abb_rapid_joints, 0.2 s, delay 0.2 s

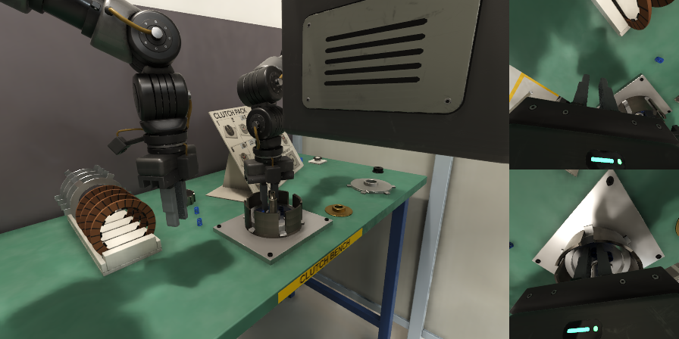R joints 87 3 -117 107 -65 -11 39, 401 -48 43, 0 0 -100, -45 -90 0, 12. L joints 99 26 -122 131 -63 -11 44, 379 197 111, -1 0 -100, 56 -83 0, 19. Torso joints 829. Base. Camera -60 368 328, 74 -60 -29, -64 -77 -4
T_ROB_R: MoveAbsJ [86.6,3.2,-116.5,107.2,-65.3,-11.1,38.9], vmax, fine, tool0;
T_ROB_R: g_MoveTo 11.9;
T_ROB_L: MoveAbsJ [99.0,25.6,-121.5,130.7,-63.4,-10.8,44.2], vmax, fine, tool0;
T_ROB_L: g_MoveTo 18.9;
Set_torso [829.5];
Set_base [0.0,0.0,0.0];

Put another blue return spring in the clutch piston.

T_ROB_R: g_MoveTo 26.9;
